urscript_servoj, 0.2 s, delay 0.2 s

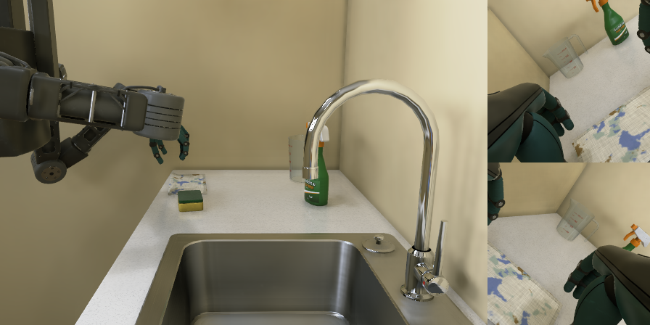R joints 79 -4 -92 108 -147 105 -79, 390 163 112, 18 0 -98, 98 6 18, 48, tips 15 16 124, 21 78 125, 4 78 125, -13 79 121. L joints -15 24 25 144 39 -84 0, 405 342 104, 19 -3 -98, -97 13 -20, 48, tips 15 -15 125, 21 -78 125, 4 -78 125, -13 -79 122. Torso joints 379. Camera 350 -1112 381, 20 96 -22, 98 -20 0
servoj([1.3743, -0.0671, -1.6106, 1.8832, -2.5650, 1.8395, -1.3789]) # right
rq_move(129) # right
set_thumb([0.015, 0.016, 0.124]) # right
set_index([0.021, 0.078, 0.125]) # right
set_middle([0.004, 0.078, 0.125]) # right
set_ring([-0.013, 0.079, 0.121]) # right
servoj([-0.2594, 0.4183, 0.4450, 2.5113, 0.6877, -1.4715, -0.0033]) # left
rq_move(128) # left
set_thumb([0.015, -0.015, 0.125]) # left
set_index([0.021, -0.078, 0.125]) # left
set_middle([0.004, -0.078, 0.125]) # left
set_ring([-0.013, -0.079, 0.122]) # left
set_torso([0.379])

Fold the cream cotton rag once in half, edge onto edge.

servoj([1.3979, -0.0609, -1.5992, 1.8898, -2.5233, 1.8349, -1.3748]) # right
set_ring([-0.013, 0.078, 0.121]) # right
servoj([-0.2558, 0.4204, 0.4446, 2.5104, 0.6918, -1.4778, -0.0001]) # left
